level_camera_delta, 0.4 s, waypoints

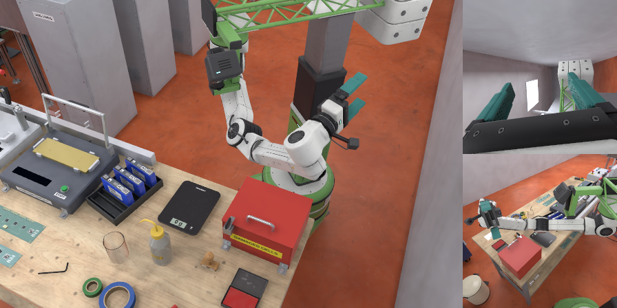R 337 655 857, 72 -30 63, 23 95 20, 94. Camera 1271, 0 72 69, 100 0 0

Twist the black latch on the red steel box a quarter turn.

R521570462485553539500
